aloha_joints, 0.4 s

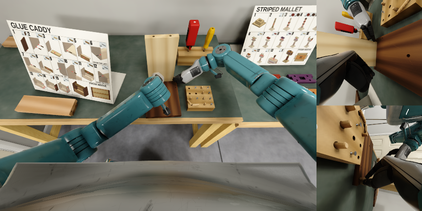R joints 58 20 -61 44 117 -70 -151, 558 -89 847, 45 53 -72, -71 70 7, 0, tips 15 39 125, 16 57 126, 6 44 67. L joints 31 4 -55 101 -20 -90 13, 476 43 885, 25 48 -84, -89 46 0, 0, tips 21 -44 80, 18 -45 123, 6 -44 74. Torso joints 347. Base. Head 0 62. Camera 119 0 1384, 47 0 -88, 0 -100 0
[0.532, 0.066, -0.954, 1.763, -0.350, -1.566, 0.232, 0.00, 0.021, -0.044, 0.080, 0.018, -0.045, 0.123, 0.006, -0.044, 0.074, 1.020, 0.354, -1.064, 0.764, 2.034, -1.217, -2.627, 0.00, 0.015, 0.039, 0.125, 0.016, 0.057, 0.126, 0.006, 0.044, 0.067, 0.347, 0.000, 0.000, 0.000, -0.001, 1.081]

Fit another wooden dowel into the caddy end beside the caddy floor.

[0.533, 0.066, -0.954, 1.762, -0.350, -1.566, 0.232, 0.00, 0.022, -0.045, 0.080, 0.018, -0.047, 0.124, 0.006, -0.044, 0.075, 1.018, 0.338, -1.061, 0.733, 2.033, -1.221, -2.646, 0.00, 0.016, 0.045, 0.123, 0.017, 0.051, 0.124, 0.006, 0.044, 0.067, 0.347, 0.000, 0.000, 0.000, -0.002, 1.080]
